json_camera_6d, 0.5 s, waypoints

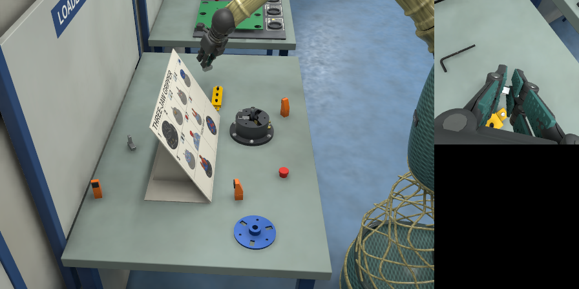R -48 -323 1713, -32 39 86, 80 -38 46, 11. Base. Camera 944, 0 -77 -63
{"arm": {"position": [-0.048, -0.323, 1.713], "rotation": [-0.510, -0.838, 0.193, 0.800, -0.380, 0.464], "gripper": 0.011}, "base": [0.000, 0.000, 0.000]}

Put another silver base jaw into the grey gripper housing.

{"arm": {"position": [-0.015, -0.349, 1.607], "rotation": [-0.670, -0.739, 0.077, 0.620, -0.499, 0.606], "gripper": 0.000}, "base": [0.000, 0.000, 0.000]}
